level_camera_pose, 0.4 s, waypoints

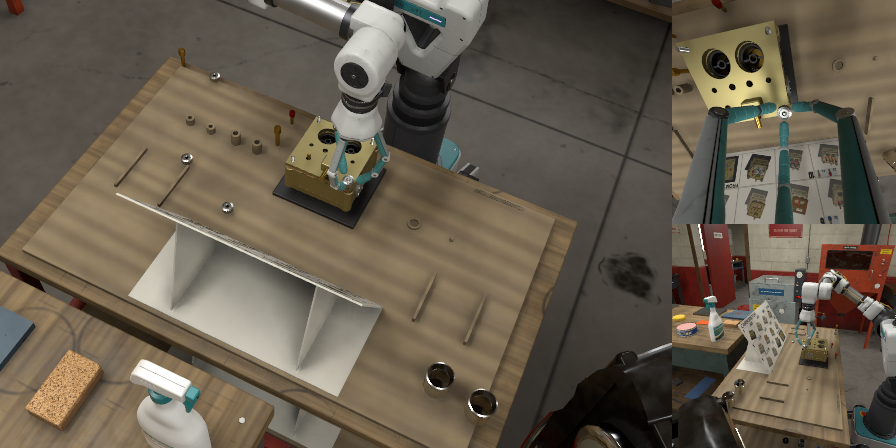R 97 1118 861, -1 100 -1, 41 0 -91, 28, tips 0 -20 199, 18 10 199, -17 10 199. Base. Camera 1250, 5 83 56, 100 -7 0
R524779465499600499541500409028t500500500i500500500m500500500 B500500500

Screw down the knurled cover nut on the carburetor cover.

R524781465500600500592500462027t500501500m500499500
